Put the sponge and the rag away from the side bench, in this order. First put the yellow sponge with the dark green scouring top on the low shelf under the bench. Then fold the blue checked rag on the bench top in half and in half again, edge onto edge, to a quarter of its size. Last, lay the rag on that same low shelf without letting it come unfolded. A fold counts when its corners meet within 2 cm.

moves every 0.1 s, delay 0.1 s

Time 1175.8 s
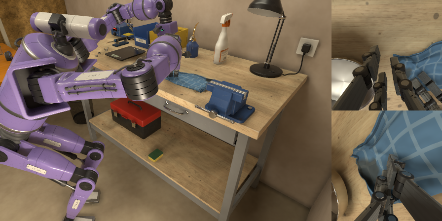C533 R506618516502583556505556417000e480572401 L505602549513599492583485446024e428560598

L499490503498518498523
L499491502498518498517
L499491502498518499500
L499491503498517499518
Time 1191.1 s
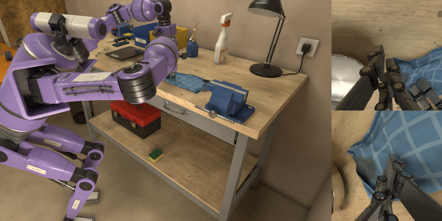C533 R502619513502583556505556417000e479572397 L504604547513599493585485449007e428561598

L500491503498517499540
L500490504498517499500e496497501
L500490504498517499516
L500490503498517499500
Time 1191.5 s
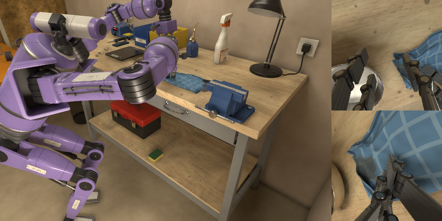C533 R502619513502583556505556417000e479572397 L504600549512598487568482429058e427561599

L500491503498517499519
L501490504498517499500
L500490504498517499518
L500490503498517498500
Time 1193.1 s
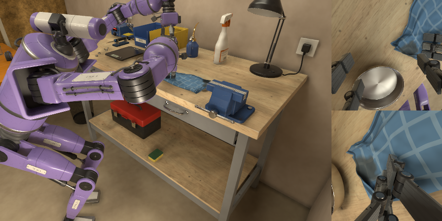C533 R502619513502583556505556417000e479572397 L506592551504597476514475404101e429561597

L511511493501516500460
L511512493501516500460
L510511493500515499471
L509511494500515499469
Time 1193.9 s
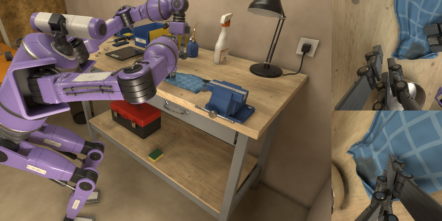C533 R502619513502583556505556417000e479572397 L514603545493597478469477408004e442563590

L506519493500516502500e514504490
L504520493499517502500
L501520494499513502500
L498518494500509502500
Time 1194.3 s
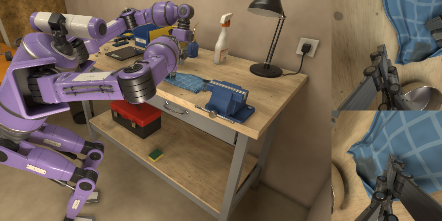C533 R502619513502583556505556417000e479572397 L516611542484597480448474419000e448565586

L496514493
L495510493500502500500
L495505495
L494502495
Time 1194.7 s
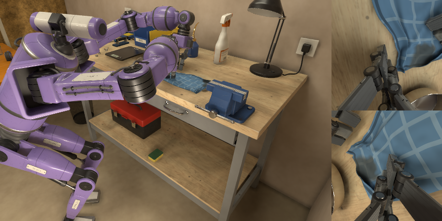C533 R502619513501583556505556417000e479572397 L514616540482596481443474422000e449568585

L494501494
L494500493
L494500494
L494500494
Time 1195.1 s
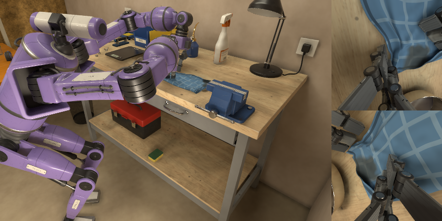C533 R502619513501583556505556417000e479572397 L512617537482597481443474422000e448568586

L494500494
L494500494
L494500494
L494500494
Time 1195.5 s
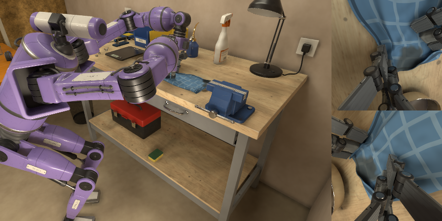C533 R502619513501583556505556417000e479572397 L509617534482597481443474422000e447568587

L495500495
L497500496
hold
hold
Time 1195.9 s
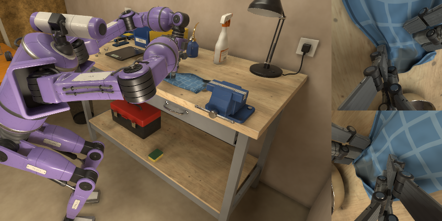C533 R502619513501583556505556417000e479572397 L507617532482597481443474422000e447568588

L500500500
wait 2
L499501499
L498501498
L498500498
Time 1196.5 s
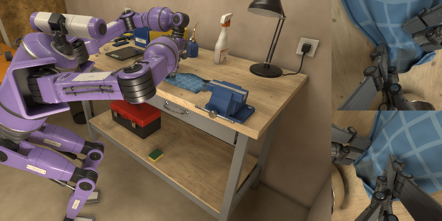C533 R502619513501583556505556417000e479572397 L507617532482596481443474422000e447568588

L497500497e498495500
L497500497e498495500
L498500498e498499501
hold
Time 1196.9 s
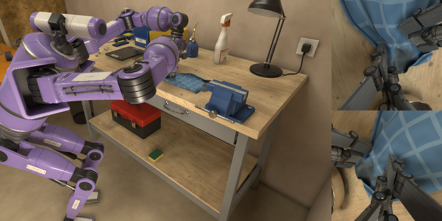C533 R502619513502583556505556417000e479572397 L506617531482597481443474422000e446566588

hold
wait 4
L500502500
hold
hold
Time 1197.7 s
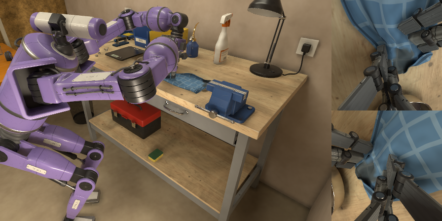C533 R502619513501583556505556417000e479572397 L505617531482596481443474422000e446567588

L500501499
L500502499
hold
hold
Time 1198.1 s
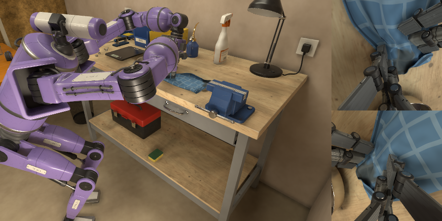C533 R502619513502583556505556417000e479572397 L505618530482596481443474422000e446567588

L500501500
L500502500
hold
hold
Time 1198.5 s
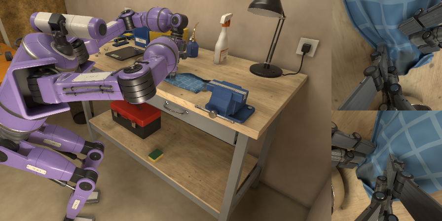C533 R502619513502583556505556417000e479572397 L505618530482596481443474422000e446567588

hold
L501496501
L501490501
L500485501500499500500
L500481502500497500517
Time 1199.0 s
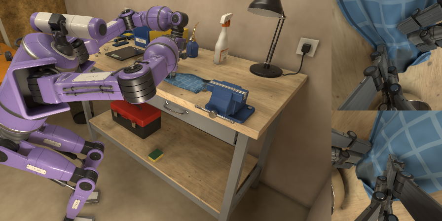C533 R502619513501583556505556417000e479572397 L506615531482596481443474422000e446566588

L500480506500493499500
L500482510500489499535
L500483514499486499500
L500483515499484499540
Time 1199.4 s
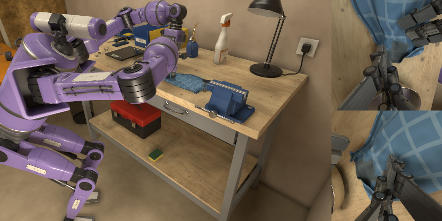C533 R502619513501583556505556417000e479572397 L505607534486597478454474415000e444564589

L500483515500483499540
L500483515500483499540
L500484516499484499534
L500484516499484499538e485493507
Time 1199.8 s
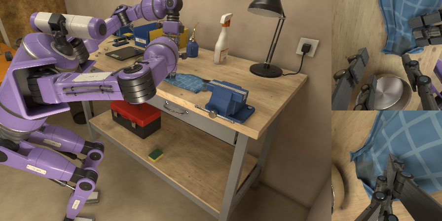C533 R502619513501583556505556417000e479572397 L505599541494597475477474406063e438562593

L500483516500483499500
L500483515500484499518
L500487513500487499500
L500491509500490500500
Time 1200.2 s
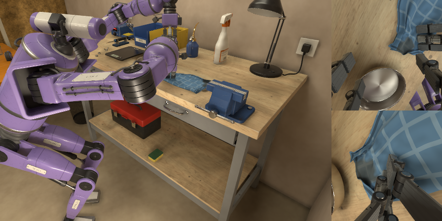C533 R502619513502583556505556417000e479572397 L505592548502596474500474404102e432560596

L500495505500495500500
hold
L500500500500500500500
hold
L501501499500499500489
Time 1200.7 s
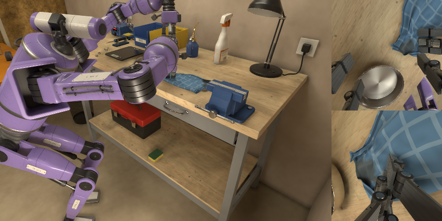C533 R502619513501583556505556417000e479572397 L505590550504596474506473404102e430560597

L501503499501496500500
L502505499503493500468
L503507498504488501500
L504509497505485501460
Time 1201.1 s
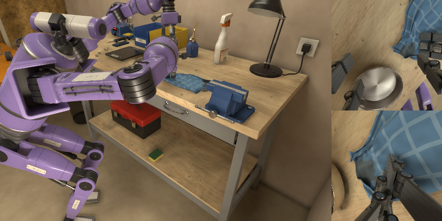C533 R502619513501583556505556417000e479572397 L506591549506597477515476404101e430560597

L504510497505484501460
L503510498505484500460
L503510498505484500467
L503509497505484501466
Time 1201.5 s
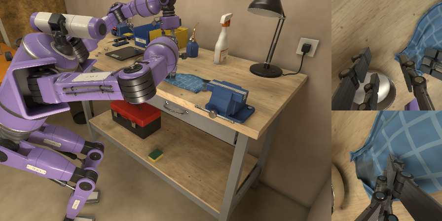C533 R502619513501583556505556417000e479572397 L507596548509599486538484409039e431560596

L504509497504485501500
L504510497503486501489e504496496
L503512497503485501500
L503513496502483501495
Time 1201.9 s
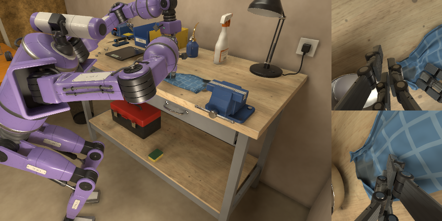C533 R502619513501583556505556417000e479572397 L509600547510599494559490420004e433559594

L503515496501482501500
L503517496500482500500
L503518495499483500500
L503518495498485500500
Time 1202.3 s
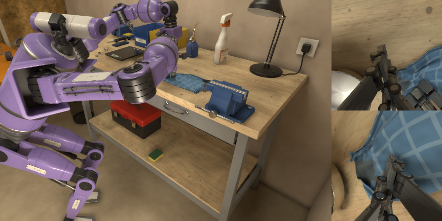C533 R502619513501583556505556417000e479572397 L510607545510599498579491439000e436560593

L502516497498490500500
L501513498499495500500
L500511499
L500511499
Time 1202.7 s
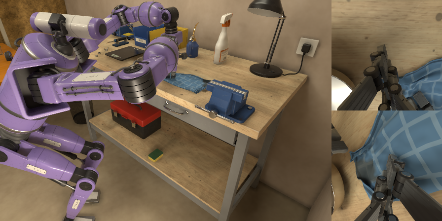C533 R502619513502583556505556417000e479572397 L511614543510599498586490450000e437562593

L499509500
L499506500
L500503500
hold
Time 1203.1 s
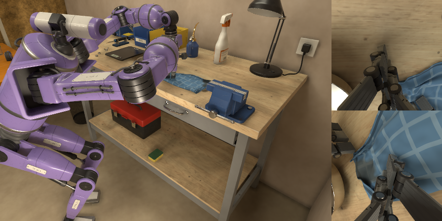C533 R502619513501583556505556417000e479572397 L511617543510599498586490450000e436563594

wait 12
L500501500
hold
L500501500
L500501500
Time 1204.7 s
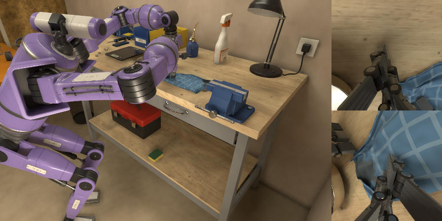C533 R502619513501583556505556417000e479572397 L511618543510599498586490450000e436563594

L500502500
hold
hold
L499501501
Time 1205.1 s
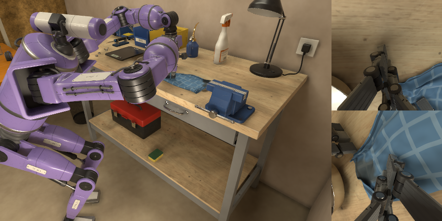C533 R502619513501583556505556417000e479572397 L511618543510599498586490450000e436563594

L497501501
L496501501
L496501501
L496501501
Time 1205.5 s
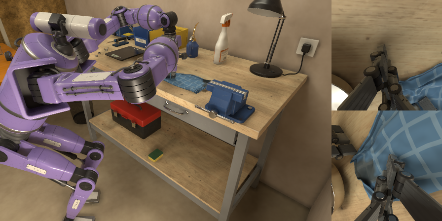C533 R502619513501583556505556417000e479572397 L509618544510599498586490450000e435563595

L495501501
L495501502
L496501502
L498502501
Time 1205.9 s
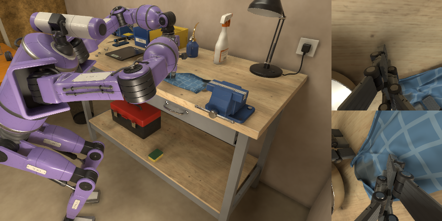C533 R502619513502583556505556417000e479572397 L507619544510599498586490450000e434563596

L499501500
hold
hold
hold
hold
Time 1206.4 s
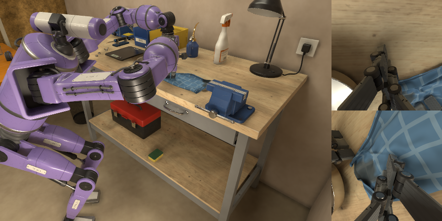C533 R502619513501583556505556417000e479572397 L507619544510599498586490450000e433563596

hold
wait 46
L501498501
L502494502
L503486503
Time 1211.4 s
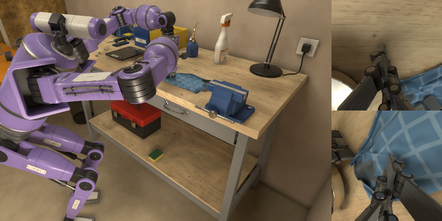C533 R502619513501583556505556417000e479572397 L507618545510599498586490450000e433563596

L505480505
L506476507499504500500
L505474507499509499521
L502478506498512499500
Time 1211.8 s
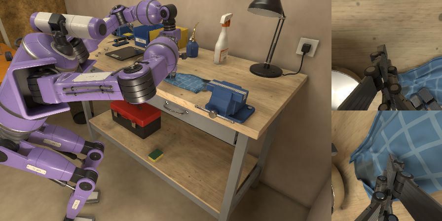C533 R502619513501583556505556417000e479572397 L509609547510599496583490446000e434562595

L499484503498515499536
R500501500 L499488502498517498500
L498489501497518498540
L497490501497518499540
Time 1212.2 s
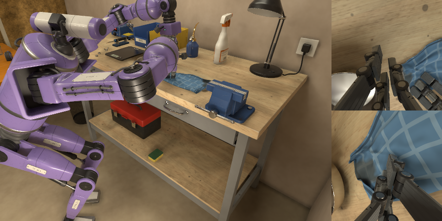C533 R502619512501583556505556417000e479572397 L509602548511599490568486428016e432561596

L497490501497518499539e494497502
L497490501497518498500
L496489501497517498522
L497490501497517499500
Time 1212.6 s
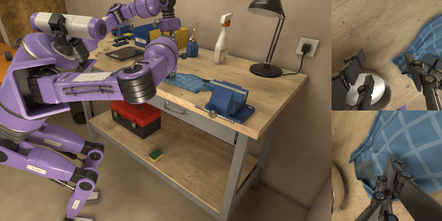C533 R502619512502583556505556417000e479572397 L507597549510598483545480413067e430561597

L497490501497518499522
L497490500497518499500
L497490501497517498515
L498492500498514499500
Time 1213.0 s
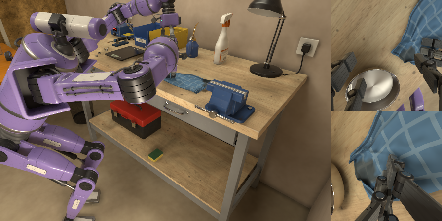C533 R502619513502583556505556417000e479572397 L506592549506597476519475405096e430561597

L498494501499510499500
L499497500499506500500
hold
hold
